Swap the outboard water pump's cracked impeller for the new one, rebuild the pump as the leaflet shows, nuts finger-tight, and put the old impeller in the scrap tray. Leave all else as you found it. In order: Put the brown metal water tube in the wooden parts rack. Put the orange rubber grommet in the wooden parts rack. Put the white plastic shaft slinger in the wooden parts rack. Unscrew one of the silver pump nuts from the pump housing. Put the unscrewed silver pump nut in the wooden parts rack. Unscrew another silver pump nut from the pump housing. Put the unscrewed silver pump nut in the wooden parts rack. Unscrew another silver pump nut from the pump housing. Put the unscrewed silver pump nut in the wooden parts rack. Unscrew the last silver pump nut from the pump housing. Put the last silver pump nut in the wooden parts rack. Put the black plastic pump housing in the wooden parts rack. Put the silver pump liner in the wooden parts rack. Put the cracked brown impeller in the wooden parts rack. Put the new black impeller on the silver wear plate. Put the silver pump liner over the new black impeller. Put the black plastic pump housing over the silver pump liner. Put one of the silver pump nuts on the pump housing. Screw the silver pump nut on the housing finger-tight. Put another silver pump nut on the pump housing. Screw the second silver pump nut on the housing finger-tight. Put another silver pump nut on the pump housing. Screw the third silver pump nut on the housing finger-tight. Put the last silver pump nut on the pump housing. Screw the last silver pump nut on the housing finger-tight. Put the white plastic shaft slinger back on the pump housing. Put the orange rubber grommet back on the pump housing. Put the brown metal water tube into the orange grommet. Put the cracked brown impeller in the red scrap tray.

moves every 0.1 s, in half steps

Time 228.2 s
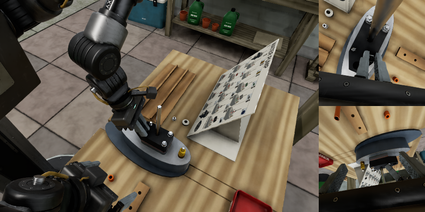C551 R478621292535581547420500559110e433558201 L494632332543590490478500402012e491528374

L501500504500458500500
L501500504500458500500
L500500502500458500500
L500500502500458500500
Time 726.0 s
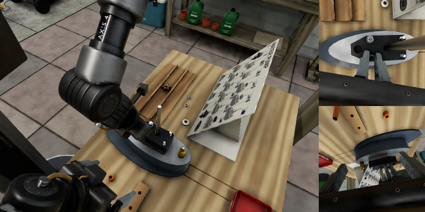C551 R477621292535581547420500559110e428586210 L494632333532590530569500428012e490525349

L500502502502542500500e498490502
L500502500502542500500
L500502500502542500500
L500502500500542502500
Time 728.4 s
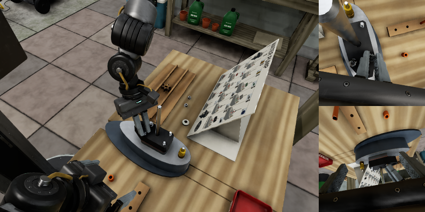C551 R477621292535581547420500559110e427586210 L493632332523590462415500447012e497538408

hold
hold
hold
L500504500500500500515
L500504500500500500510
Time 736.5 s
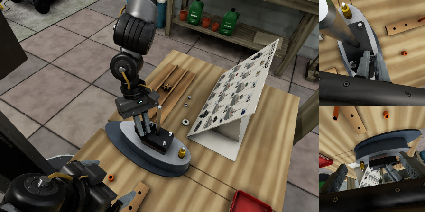C551 R477621292535581547420500559110e428586210 L494632332522590462414499449012e497539410

L500492502
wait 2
L500492502500500498515
L500492502500500498510
hold
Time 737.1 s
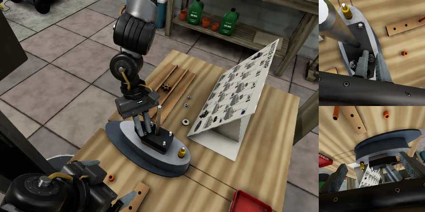C551 R477621292535581547420500559110e428586210 L494631332523590462414500449023e497538409

hold
hold
hold
L500502500500490500500
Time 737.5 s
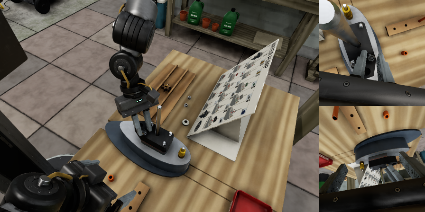C551 R477621292535581547420500559110e428586210 L494631332523590462414500449022e497538410

L500504500500474500500e507490467
L500502500500464500500
L500500500500460500500
L500500500502458500500
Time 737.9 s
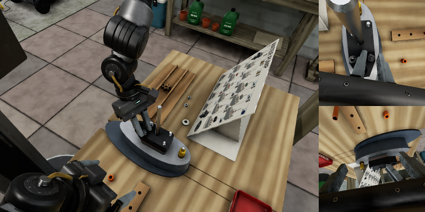C551 R477621292535581547420500559110e427586210 L494632332531590469430500429022e499536402

L500500500502456500500
L502500500500456500500
L502500502500458500500
L500500502500458500500e496478418
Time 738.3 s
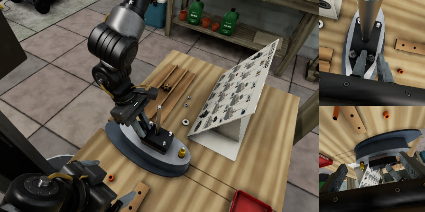C551 R477621292535581547420500559110e427586210 L494632332539590479453500412022e499532387

L500500502500456500500
L502500500502456500500
L502498502502456500500
L502498502500458500500
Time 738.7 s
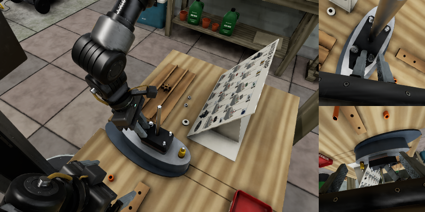C551 R477621292535581547420500559110e428586210 L494632332543590492482500402022e498529372

L499500504500458500500
L500500502500458500500
L500500502502458500500
L500500500502458500500e485494453
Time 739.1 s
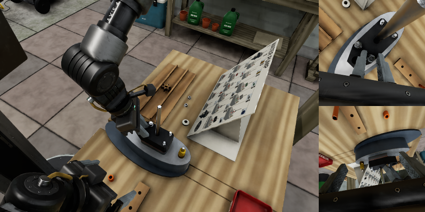C551 R477621292535581547420500559110e428586210 L494632333543590505512500401022e495528362

L498500502500458500500
L498500502500456498500e486490461
L498500502500458500500e482482459
L498500502500458500500
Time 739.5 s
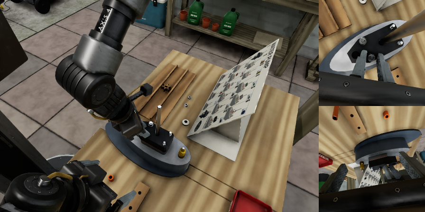C551 R477621292535581547420500559110e428586210 L494632333540590518541500409022e492526354

L500498502500458500500
L497500504500458500500
L499500504500458500500
L500500502500458500500
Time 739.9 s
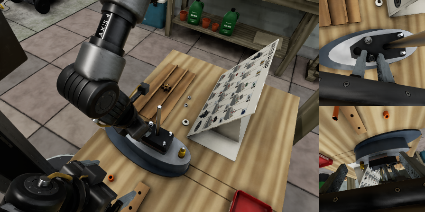C551 R477621292535581547420500559110e428586210 L494632334533590529566500425022e491526351

L498500500500458500500e494500487
L498500500500458500500e489488478
L498500500500458500500
L498500502500468500500
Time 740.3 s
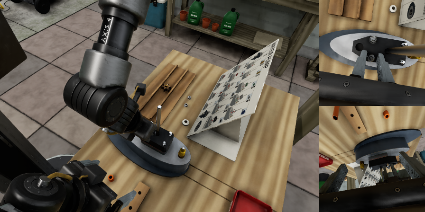C551 R477621292535581547420500559110e427586210 L493632334524590537585499447022e490525348

L498502502500484502500
hold
hold
hold
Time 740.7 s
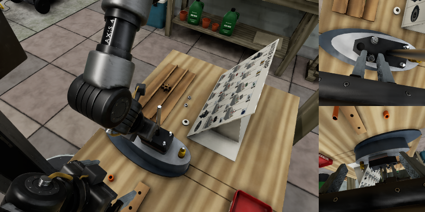C551 R477621292535581547420500559110e427586210 L493632334521590538587500451022e490526348

L498500500500500500478
hold
hold
L500500502
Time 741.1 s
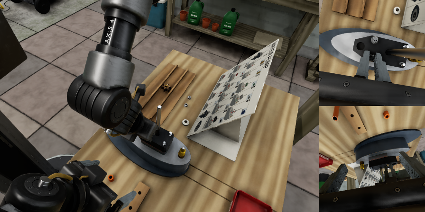C551 R477621292535581547420500559110e427586210 L493632334521590538587500451012e490526348

L500500502502502500500e495494493
L500500502502516500500
L500500500500532500500
L502500500500542500500
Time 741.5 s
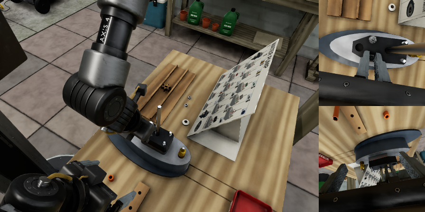C551 R477621292535581547420500559110e428586210 L494632334527590534579500439012e489525348

L502500500500542500500
L502500500500542500500
L502500500500542500500
L502500500500542500500
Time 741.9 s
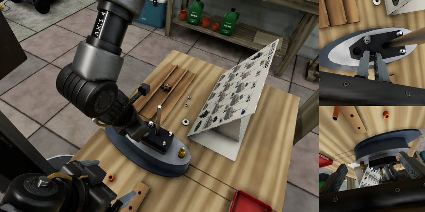C551 R477621292535581547420500559110e428586210 L494632333536590525557500418012e490523349

L502500498500542500500
L502500500500542500500
L502500500500540500500
L502500500502542500500e515512533
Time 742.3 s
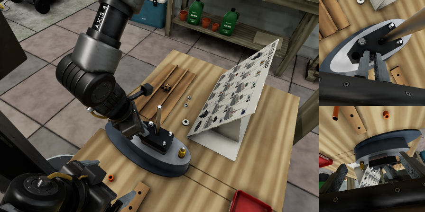C551 R477621292535581547420500559110e428586210 L494632333542590513531500405012e491523352

L502500500502542500500
L502500500500542500500
L500500500500542500500
L502500500500542500500e518520553
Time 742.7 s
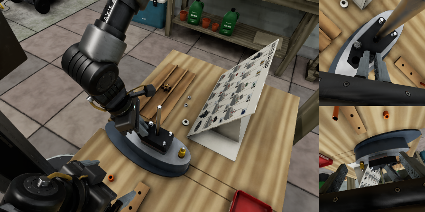C551 R477621292535581547420500559110e428586210 L494632333544590500501500400012e494524360

L502500500500542500500e521528564
L502500500500542500500
L502500500500542498500e515528571
L502502500500540498500e514536579
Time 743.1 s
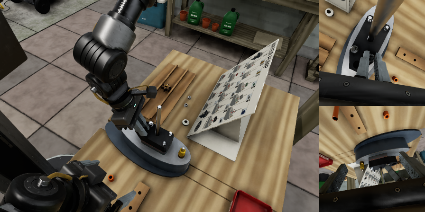C551 R477621292535581547420500559110e428586210 L494632332542590487471500404012e498529373

L500502500500542500500
L500502500500542500500
L502502500500542500500
L502502500502542500500
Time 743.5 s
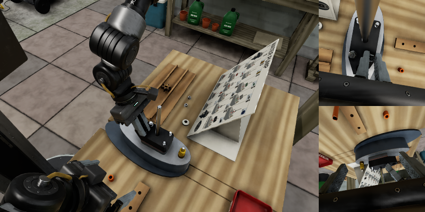C551 R477621292535581547420500559110e428586210 L494632332536590475444500417012e500535390

L500502500502542500500
L500502500500542500500
L500502500500542500500
L500502500500542500500
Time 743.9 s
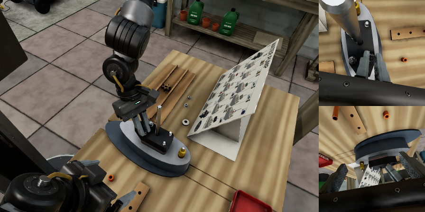C551 R477621292535581547420500559110e428586210 L494632332527590466422500437012e498539404

L500502500500538500500
L500502500500524500500
hold
hold
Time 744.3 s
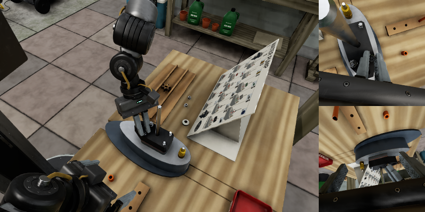C551 R477621292535581547420500559110e428586210 L493632332522590462414500449012e497541411

hold
L502502500500500500515
L502502500500500500510
hold
hold
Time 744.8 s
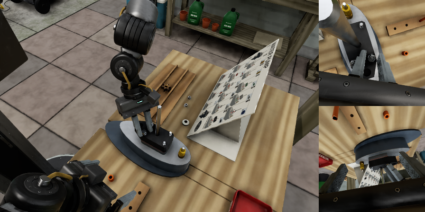C551 R477621292535581547420500559110e428586210 L494632332522590462414500449022e497541411

hold
hold
L500500500500492500500
L502500502500476500500e509486467
L502498500500464500500
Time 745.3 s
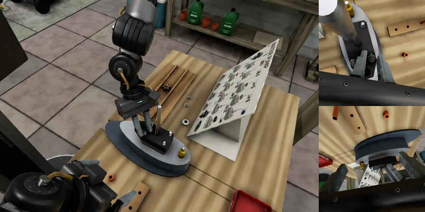C551 R477621292535581547420500559110e428586210 L494632332525590464418500443022e497540409

L500498500500458500500
L500498500502456500500
L500500500502458500500
L502500500500458500500
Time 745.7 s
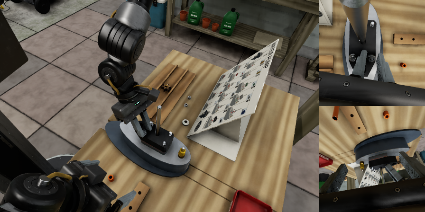C551 R477621292535581547420500559110e428587210 L494632332534590473438500422022e499537396

L502500500500458500500
L500500500500458498500
L500500500502456498500
L500498500502456500500
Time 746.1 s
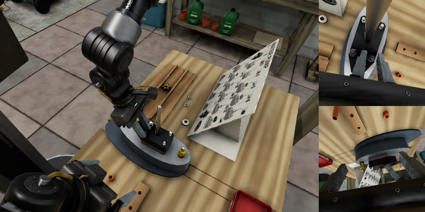C551 R477621292535581547420500559110e428587210 L494632332541590484464500407022e499534380

L500498502500456500500
L499500504500458500500
L499502504500458500500
L499500504500458500500e485480439
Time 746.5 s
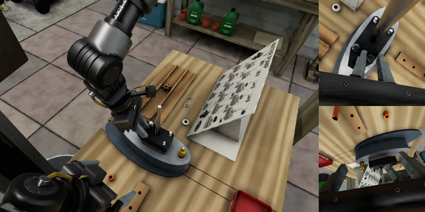C551 R477621292535581547420500559110e428587210 L494632333544590497493500400022e497532368

L498500502500458500500e480468434
L498498500502456500500
L498500500502458500500
L500500500500458500500
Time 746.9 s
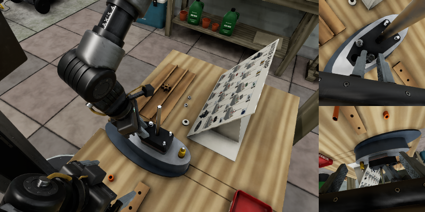C551 R477621292535581547420500559110e428586210 L494632333543590510523500403022e494528357

L499502504500458500500e490498472
L499502504500458500500e485484465
L500500502500458500500
L498498500500458500500e491492480
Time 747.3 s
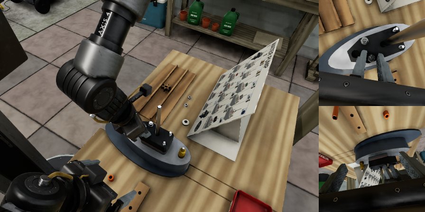C551 R477621292535581547420500559110e428586210 L494632333538590522551500414022e491526351

L497498504500458500500
L499498504500458500500
L500500502500458500500
L498500502500458500500e496500489
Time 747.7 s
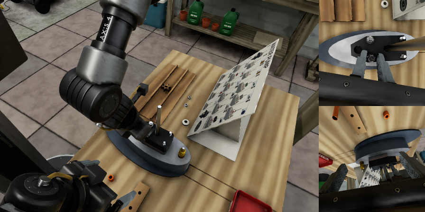C551 R477621292535581547420500559110e428586210 L494632334530590532574500433022e491527350

L498500502500458500500e490488484
L498498502500468500500
L498498500500484500500
hold
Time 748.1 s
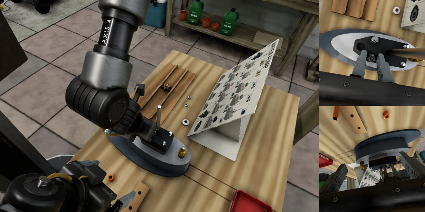C551 R477621292535581547420500559110e428586210 L493632334522590538587500451022e489526348

hold
hold
L500500500500500500478
hold
